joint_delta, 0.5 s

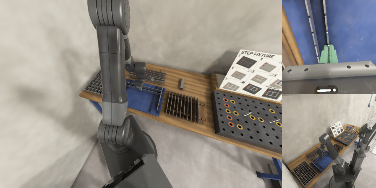R joints 39 40 105 0 35 101, 333 -307 22, 0 0 -100, -64 77 0, 2. Torso joints 480. Base. Head -32 54. Camera -107 -40 659, 50 -30 -81, -52 -85 0

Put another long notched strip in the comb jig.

R501495500500506500514 B500500500
